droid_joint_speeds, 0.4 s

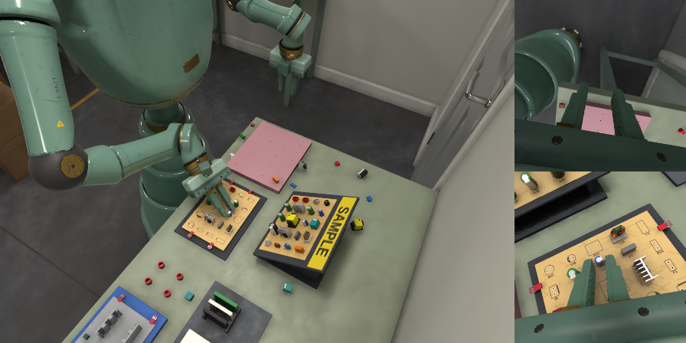R joints 31 35 -95 101 11 -95 -40, 352 -183 829, 69 -18 -70, -26 -97 0, 15. L joints 0 27 -21 119 73 -131 -11, 301 240 907, 0 0 -100, 100 0 0, 30. Torso joints 472. Base. Camera 650 -555 1585, -30 54 -79, 86 51 1

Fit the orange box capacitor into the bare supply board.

[-0.02, 0.07, 0.07, 0.23, 0.09, -0.18, -0.04, 0.84, 0.00, 0.00, 0.00, 0.00, 0.00, 0.00, 0.00, 0.73, 0.000, 0.000, 0.000, 0.000]
